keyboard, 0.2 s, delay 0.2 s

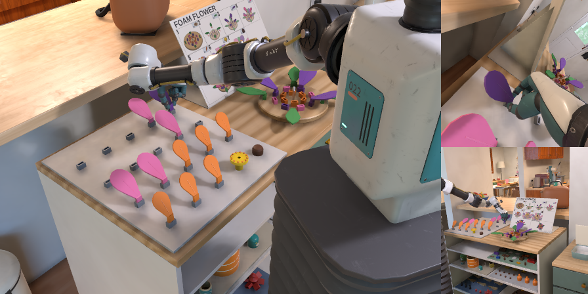R -171 727 1226, 0 100 -1, 64 0 77, 4, tips 15 33 124, 16 59 126, 6 44 66, -10 40 58, -21 41 53. Base. Camera 774, -1 59 81, 100 2 0

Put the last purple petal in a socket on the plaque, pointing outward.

> a1 r11 x4 ring -1 1 -1
